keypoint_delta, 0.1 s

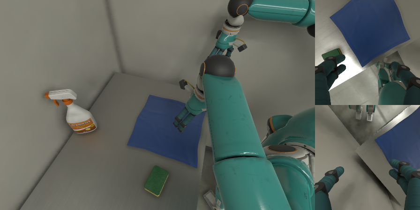R 268 458 580, 0 100 -1, -79 -1 -62, 94, tips 0 -58 146, 12 53 147, -12 53 147. L 117 472 305, -7 99 11, 79 -2 62, 94, tips 0 58 146, 12 -53 147, -12 -53 147. Camera 1620, 0 79 61, 100 0 0

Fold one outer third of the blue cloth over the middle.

R494522484479501496514499502t500507500i500489500m500489500 L484543516475497507510499510t500494500i500511500m500511500
